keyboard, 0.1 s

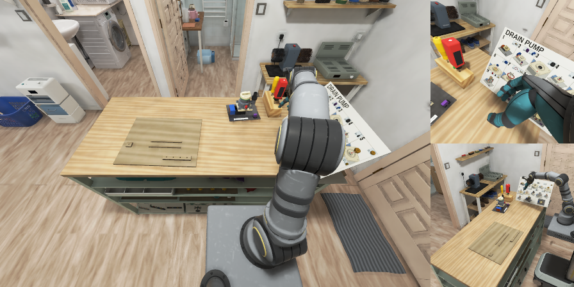R 310 434 533, -30 88 37, 95 26 15, 35, tips 13 16 104, 20 63 105, 6 63 105. Base. Head 0 53. Camera 675, 0 80 60, 100 0 0

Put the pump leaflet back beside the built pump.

> d17 r13 s11 k3 j1
